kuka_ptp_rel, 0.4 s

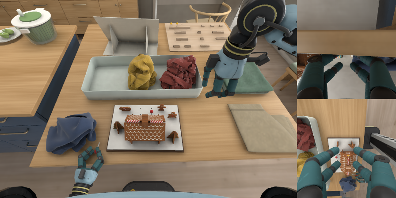R joints 89 57 -73 120 -82 104 63, 399 -201 351, 0 1 -100, -100 0 0, 28, tips 19 -22 131, 19 22 131, -19 22 131, -19 -22 131. L joints -25 52 -58 98 -101 -66 49, 289 248 29, 98 -8 -16, 8 100 0, 16, tips 18 17 131, 19 -16 131, -19 -16 131, -19 16 131. Torso joints 838. Base. Head 0 55. Camera 124 0 687, 57 0 -82, 0 -100 0

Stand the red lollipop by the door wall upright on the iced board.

R: GRIP(28.1)
L: GRIP(0.0)
L: SET_thumb({thumb_x 0.0, thumb_y -5.8, thumb_z -2.5})
L: SET_index({index_x 0.0, index_y 8.4, index_z -3.7})
L: SET_middle({middle_x 0.0, middle_y 7.5, middle_z -2.7})
L: SET_ring({ring_x 0.0, ring_y -7.7, ring_z -2.8})
